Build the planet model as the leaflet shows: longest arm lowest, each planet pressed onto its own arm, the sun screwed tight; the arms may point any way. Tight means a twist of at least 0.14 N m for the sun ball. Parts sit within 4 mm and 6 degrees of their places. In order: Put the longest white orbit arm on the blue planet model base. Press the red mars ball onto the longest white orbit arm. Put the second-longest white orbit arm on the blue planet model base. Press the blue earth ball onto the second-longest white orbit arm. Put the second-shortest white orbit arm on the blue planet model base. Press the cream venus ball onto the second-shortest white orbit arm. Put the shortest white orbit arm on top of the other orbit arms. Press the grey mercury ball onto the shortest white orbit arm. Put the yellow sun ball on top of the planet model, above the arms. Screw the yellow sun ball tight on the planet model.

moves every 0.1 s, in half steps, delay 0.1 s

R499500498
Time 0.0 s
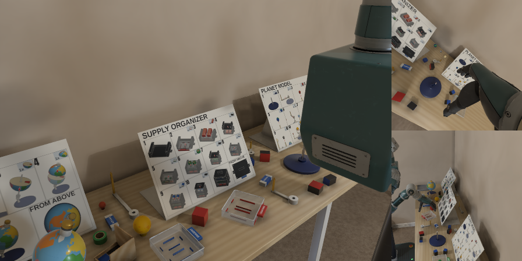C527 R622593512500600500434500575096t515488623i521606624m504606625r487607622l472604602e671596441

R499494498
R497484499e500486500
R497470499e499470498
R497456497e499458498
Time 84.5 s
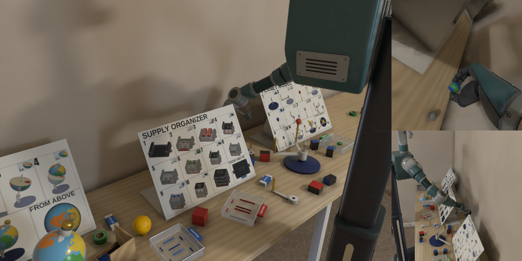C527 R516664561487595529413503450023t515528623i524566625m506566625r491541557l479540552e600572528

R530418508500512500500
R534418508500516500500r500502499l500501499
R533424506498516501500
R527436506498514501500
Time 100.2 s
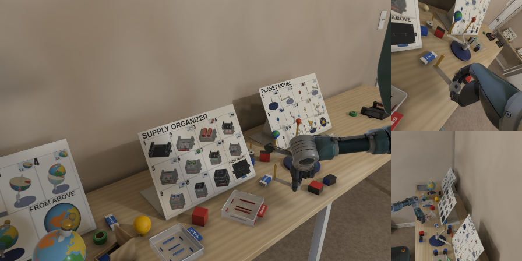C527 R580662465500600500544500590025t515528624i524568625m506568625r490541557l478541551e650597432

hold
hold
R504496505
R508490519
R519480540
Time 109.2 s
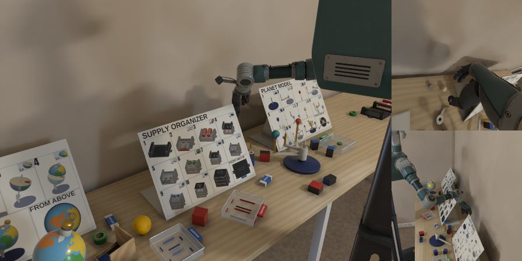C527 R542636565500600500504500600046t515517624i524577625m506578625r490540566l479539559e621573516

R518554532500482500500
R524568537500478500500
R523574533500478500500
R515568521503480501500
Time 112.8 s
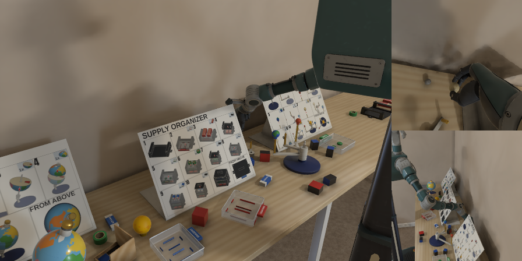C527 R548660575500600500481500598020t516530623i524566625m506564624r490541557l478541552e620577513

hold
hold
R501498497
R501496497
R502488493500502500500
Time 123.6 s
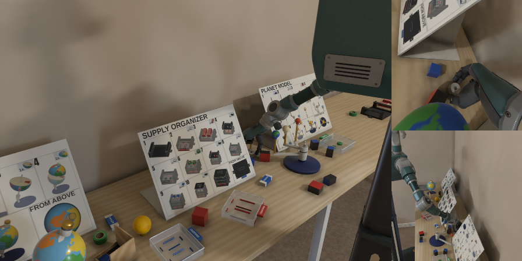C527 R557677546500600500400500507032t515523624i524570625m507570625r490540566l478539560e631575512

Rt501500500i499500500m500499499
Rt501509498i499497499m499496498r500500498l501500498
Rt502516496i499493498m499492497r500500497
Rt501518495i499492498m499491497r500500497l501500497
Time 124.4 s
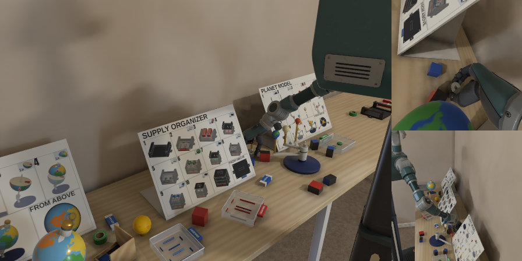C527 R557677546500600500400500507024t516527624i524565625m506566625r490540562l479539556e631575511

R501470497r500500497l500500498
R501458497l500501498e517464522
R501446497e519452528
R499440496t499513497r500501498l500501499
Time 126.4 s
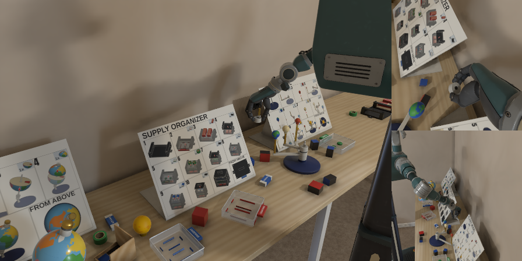C527 R562632545500600501402500520024t514526624i524565625m506566625r490543555l478541551e647535524

R537450476498522501500t501518495
R538462475498520501500e514434491
R551470476498522501500e524442482
R568482475498524501500
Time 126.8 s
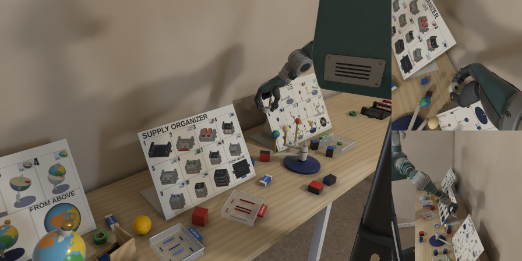C527 R570622541500600501406500535024t514527624i524565625m507566625r490543555l478541551e651517523

R578494469500522500500
R585512465499524498500
R589528462499528498500e533492471
R586546459500532500500e523508480
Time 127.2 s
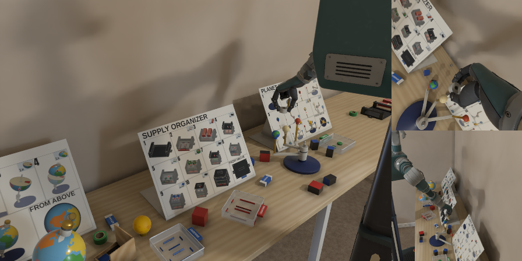C527 R587622535500600500414500552024t514527624i524565625m507566625r490543555l478541551e658509517

R577556457500532500500
R563560460498530501500
R550558466500526500500
R534554475500518500500
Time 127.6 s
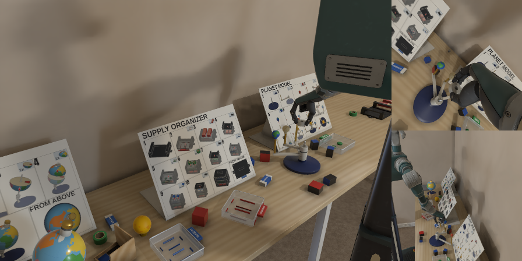C527 R603634527499600500428499570024t514527624i524565625m507566625r490543555l478541551e661513515

R522548483499512498500
R509536489499506498500
R503524495
R499510498
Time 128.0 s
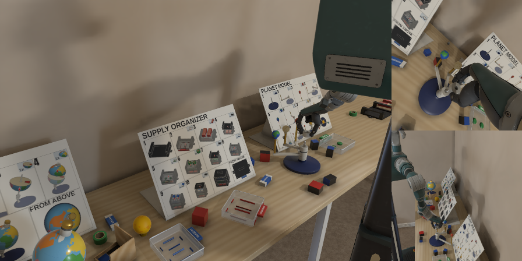C527 R607643524499600500434500575024t514527624i524565625m507566625r490543555l478541551e656520519

R499502498
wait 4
R497500499
hold
hold
hold
R498508501
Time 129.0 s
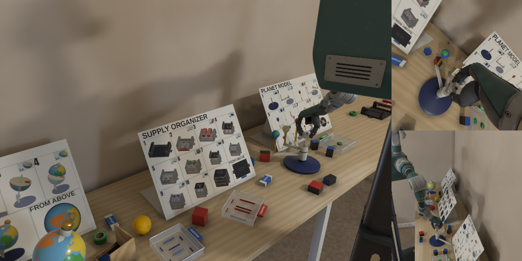C527 R607644524500600500434500575024t514527624i524565625m507566625r490543555l478541551e655521520

R496518501
R498522501
R498522501
R497522499
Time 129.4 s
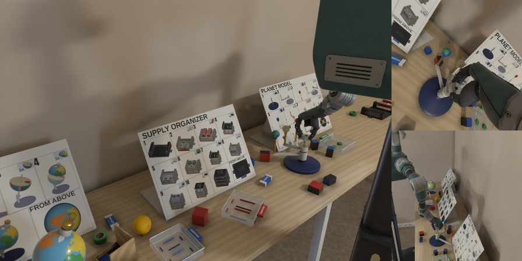C527 R606647524500600500434500575024t514527624i524565625m507566625r490543555l478541551e653524522

R499522496
R499522496
R499524498
R497520499
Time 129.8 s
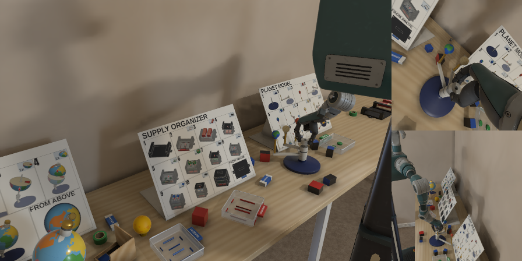C527 R606652524500600500434500575024t514526624i524565625m507566625r490543555l478541551e649528524

R497516499
R497508499
hold
hold
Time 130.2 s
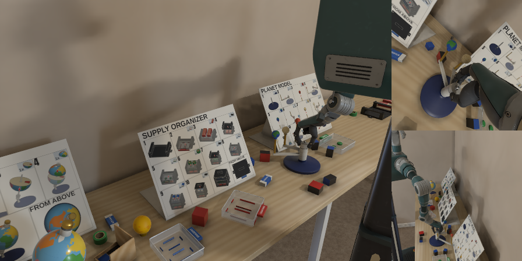C527 R606656524500600500434500575024t514526624i524564625m507566625r490543555l478541551e647532525

hold
Rt501510498i499496499m500495498
Rt500501500i500500501m500499500
Rt500499500i500501500m500501500
Rt500499500i500502500m500502500
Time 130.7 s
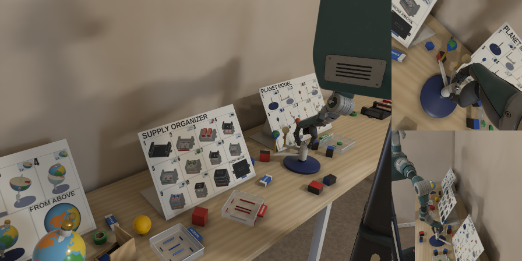C527 R606656524500600500434500575027t514524624i524565626m507566625r490543555l478541551e647532525

Rt500499500i500503500m500503500
Rt500498500i500503500m500503500
Rt501492500i500509500m500508500r500498504l500500502
Rt501492500i500509500m500508500r500499503l500499503
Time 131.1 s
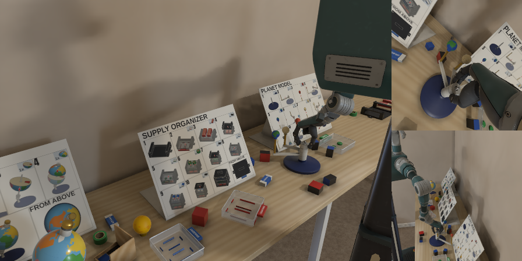C527 R606656524500600500434500575033t514522624i524568625m507570625r490543556l478541551e647532525

Rt501496500i500507500r500498506l501498506
hold
Rl500500503
Rr500500502l500500502
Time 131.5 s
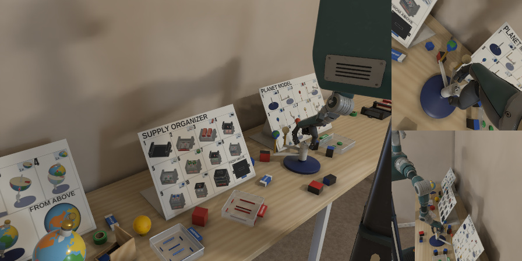C527 R606656524500600500434500575046t515516624i524577625m507577625r490541562l479539557e647532525

R499494498r500500502l500500502
R499484498r500500502
R499464498r500500502
R497440499
R489424504r500500501
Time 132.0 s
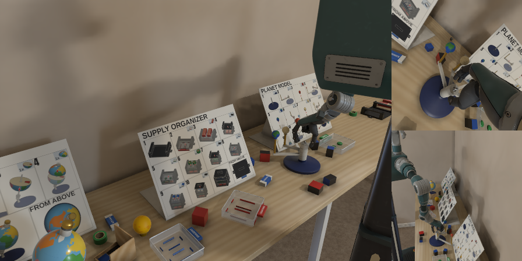C527 R606652525500600500434500575046t515516624i524577625m507577625r490541565l478539559e649528524

R475418514500502500500
R460428525t500505500i500495500m500495500
R440448537500502500500
R424474547500504500500t500505500i500496500m500495500
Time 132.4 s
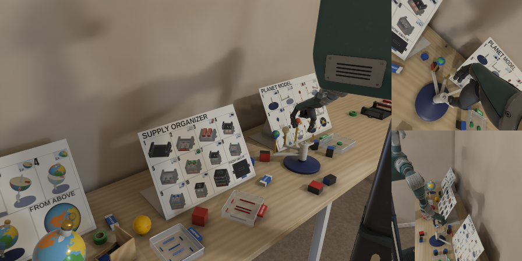C527 R601636528500600500435500576044t515517624i524576625m507576625r490541565l478539559e658517518

R414496554t500504500
R410512560501504502500t500501500i500499500
R409520558501506502500t500505499i500497499m500497499
R411524557500508500500t500499500i500499500m499500500
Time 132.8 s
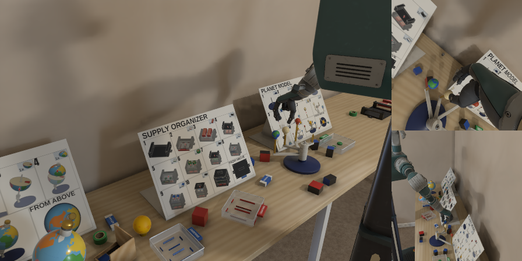C527 R584634539500600500437500577034t515523624i524572625m507571625r490541566l478539559e653522522

R411520557502508499500t500499500i500501500m500501500
R411516557502508499500
R410512555502510499500
R410510553502512499500e422536524
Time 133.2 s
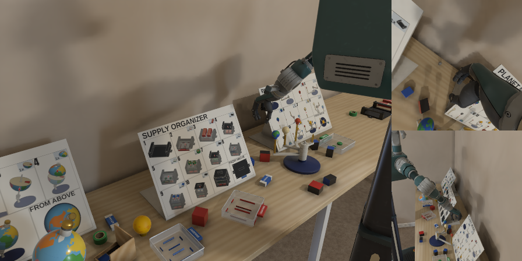C527 R565639552500600500441500581034t515523624i524571625m506571625r490541566l478539559e640533528

R410510553503514501500e415532522
R409516549501514502500
R413530544500514500500
R423544536502512499500
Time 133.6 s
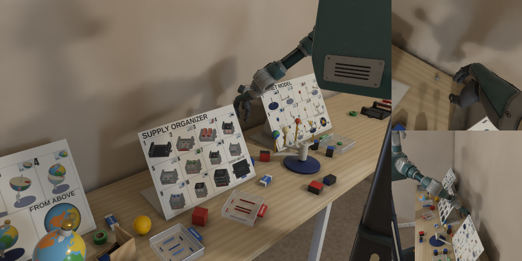C527 R545642564500600500449500586034t515523624i524572625m507572625r490541566l478539559e622541533

R443558526502508499500
R465564515503506501500
R483560507
R494546502
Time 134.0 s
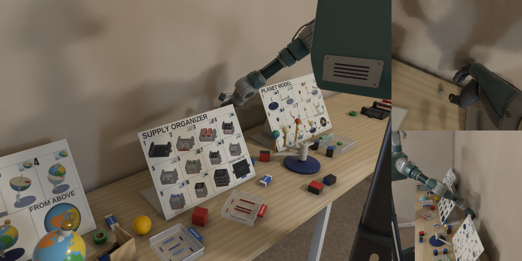C527 R532654571500600500455500589034t515523624i524572625m507572625r490541566l478539559e605552532

R499530498
R503516495
hold
R501500497
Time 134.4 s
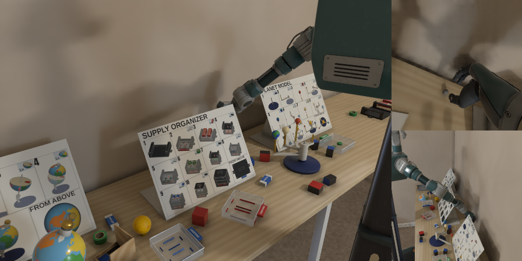C527 R531662571499600500456500590034t515523624i524572625m507572625r490541566l478539559e601557529

hold
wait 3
R503498497
hold
R503498495
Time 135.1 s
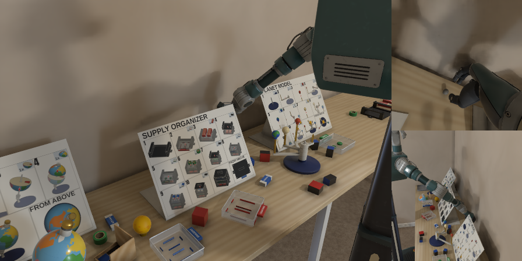C527 R531662571500600500456499590034t515523624i524572625m507572625r490541566l478539559e601557529

hold
R501498497
hold
R501506497
R501518497e481510493
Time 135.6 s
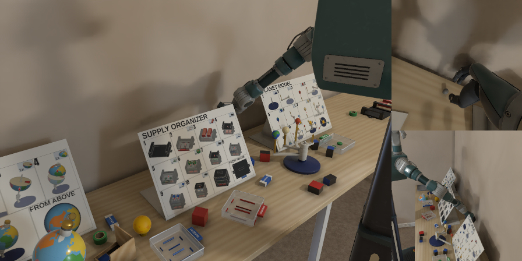C527 R531662571499600500456499590034t515523624i524572625m507572625r490541566l478539559e601557529

R501538497
R497548497500500500500
R501548496
R501538497t500502500i500498500m500498500
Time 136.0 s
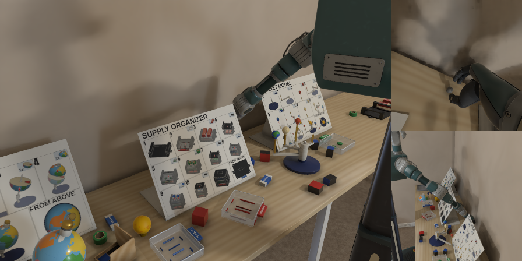C527 R531671571500600500455500590034t515523624i524572625m507572625r490541566l478539559e596562526

R503526497t500508500i500492500m500492500
R501514497t500511500i500489500m500488500
Rt500510500i500489500m500489500
R501500496t500504499i499498499m500498499
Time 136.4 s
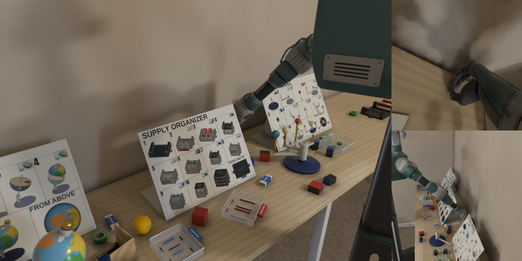C527 R531676572500600500455500590017t515531624i524563625m507562625r490541566l478539559e593567523

Rt501510497i499497499m499497498r500500498l501500498
Rt502516495i499495498m499494497r500500497
R501498497t501514495i499493498l501500497
Rt500510497r500500497
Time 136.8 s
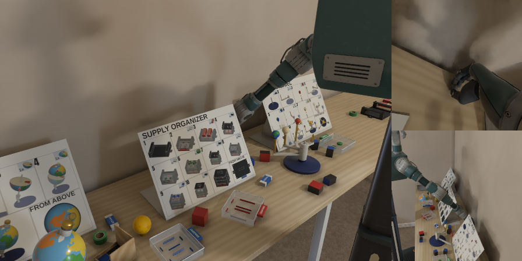C527 R531676571500600500456500590011t516535624i524561625m506561625r490541563l479540557e593567523

Rr500500497l500500498
Rr500500497l500500498
R501492497r500500497l500501498
R501482497
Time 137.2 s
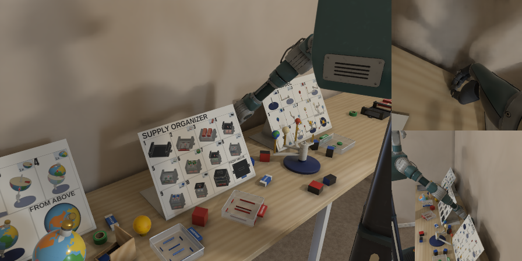C527 R531676571500600500456500590011t515535624i523561625m506560625r490540560l479540554e593567523

R501468497r500501497l500501498
R501458496
R501448496e520462525
R501444496r499501499l500501499
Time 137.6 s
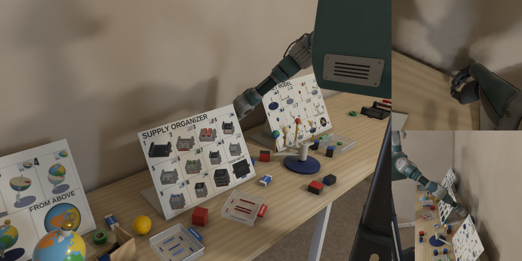C527 R531669571500600500456499590011t515535624i523561625m506560625r490541557l478541552e597563526

R501452497t501511496m500494498l500501499
R501468496t501510497r499501499
R501486496r500501499
hold
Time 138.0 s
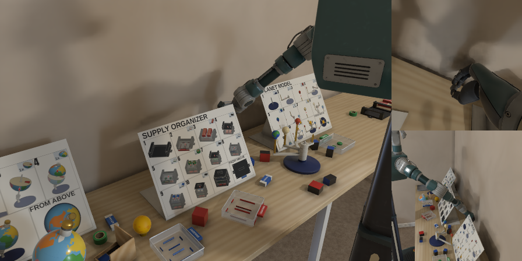C527 R531661571500600500456500590011t515535624i523561625m506560625r490542556l478542551e601556530

R501498497
hold
R501496497
R504488499500502500500
R510474499500504500500
